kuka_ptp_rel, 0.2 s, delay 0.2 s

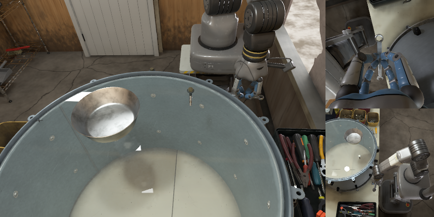R joints -13 14 128 0 38 70, 307 64 277, 0 0 -100, 55 -84 0, 9, tips 0 -11 121, 12 0 122, 0 12 123, -12 0 122. Torso joints 330. Camera 822 -83 751, -68 -13 -72, -11 99 -8

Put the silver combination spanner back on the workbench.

PTP_REL {A1 0.06, A2 7.35, A3 -0.01, A4 -0.05, A5 -7.33, A6 0.00}
GRIP(0.0)
